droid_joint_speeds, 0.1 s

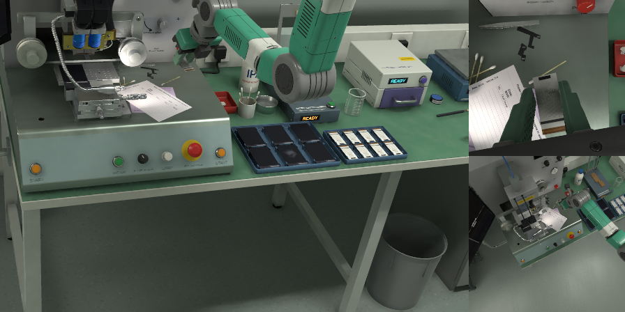R joints -71 -1 60 94 3 -61 -4, 493 96 92, 53 14 -84, 25 -97 0, 28. Torso joints 435. Camera -1091 652 951, 75 -35 -56, -33 -93 14

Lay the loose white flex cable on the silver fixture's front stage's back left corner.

[-0.13, -0.51, -0.57, 0.58, 0.05, -0.25, 0.75, 0.76, 0.000]
